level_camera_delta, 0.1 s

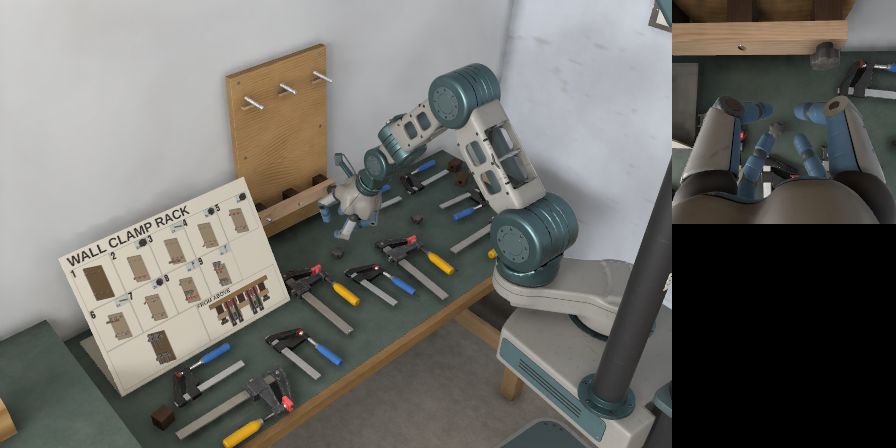R 16 1021 1333, -35 87 34, 93 37 0, 47, tips 0 -33 157, 32 0 157, 0 33 157, -33 0 158. Base. Camera 1119, 0 61 79, 100 0 0

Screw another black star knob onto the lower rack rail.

R499508495494490485500t500500500i500500499m500500500r500500500 B500500500
